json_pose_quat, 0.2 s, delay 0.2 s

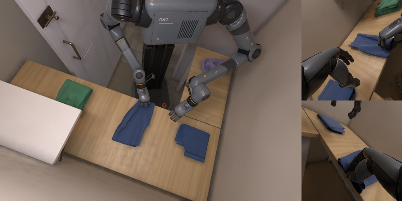R 286 -119 819, 19 10 -98, 98 8 20, 4, tips 18 31 124, 24 48 121, 6 54 122, -13 54 121. L 400 43 946, -2 -2 -100, -56 83 -1, 59, tips 17 -9 124, 27 -84 125, 6 -85 125, -16 -85 121. Base. Camera 634 -217 1887, -32 11 -94, 11 99 8
{"right": {"position": [0.286, -0.119, 0.819], "rotation": [0.039, 0.672, 0.732, 0.101], "gripper": 0.004, "thumb": [0.018, 0.031, 0.124], "index": [0.024, 0.048, 0.121], "middle": [0.006, 0.054, 0.122], "ring": [-0.013, 0.054, 0.121]}, "left": {"position": [0.400, 0.043, 0.946], "rotation": [0.012, 0.294, -0.956, 0.007], "gripper": 0.059, "thumb": [0.017, -0.009, 0.124], "index": [0.027, -0.084, 0.125], "middle": [0.006, -0.085, 0.125], "ring": [-0.016, -0.085, 0.121]}, "base": [0.000, 0.000, 0.000]}

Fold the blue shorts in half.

{"right": {"position": [0.291, -0.119, 0.836], "rotation": [0.042, 0.672, 0.732, 0.103], "gripper": 0.000, "thumb": [0.020, 0.060, 0.114], "index": [0.023, 0.044, 0.120], "middle": [0.006, 0.052, 0.121], "ring": [-0.013, 0.052, 0.121]}, "left": {"position": [0.403, 0.043, 0.945], "rotation": [0.014, 0.294, -0.956, 0.006], "ring": [-0.016, -0.084, 0.121]}}
